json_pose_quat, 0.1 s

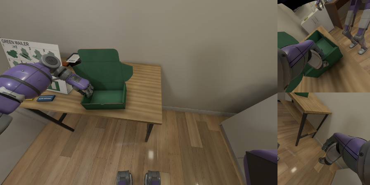R 121 -443 859, 0 0 -100, 97 25 0, 31, tips 15 24 124, 20 70 126, 4 69 125, -12 70 122. L 493 309 857, 0 0 -100, 17 99 0, 3, tips 19 -35 124, 22 -53 125, 8 -51 124, -12 -48 120. Base. Head 0 52. Camera 161 0 1307, 62 0 -79, 0 -100 0
{"right": {"position": [0.121, -0.443, 0.859], "rotation": [0.001, 0.613, 0.790, 0.002], "gripper": 0.031, "thumb": [0.015, 0.024, 0.124], "index": [0.020, 0.070, 0.126], "middle": [0.004, 0.069, 0.125], "ring": [-0.012, 0.070, 0.122]}, "left": {"position": [0.493, 0.309, 0.857], "rotation": [0.001, -0.085, -0.996, 0.002], "gripper": 0.003, "thumb": [0.019, -0.035, 0.124], "index": [0.022, -0.053, 0.125], "middle": [0.008, -0.051, 0.124], "ring": [-0.012, -0.048, 0.120]}, "base": [0.000, 0.000, 0.000], "head": [-0.001, 0.908]}

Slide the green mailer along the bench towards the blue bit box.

{"right": {"position": [0.104, -0.448, 0.851], "rotation": [0.003, 0.640, 0.768, -0.002]}, "left": {"position": [0.495, 0.316, 0.856], "rotation": [0.001, -0.085, -0.996, 0.000], "gripper": 0.000, "thumb": [0.021, -0.076, 0.101], "index": [0.018, -0.030, 0.112], "middle": [0.005, -0.040, 0.118], "ring": [-0.011, -0.045, 0.119]}, "head": [0.000, 0.907]}
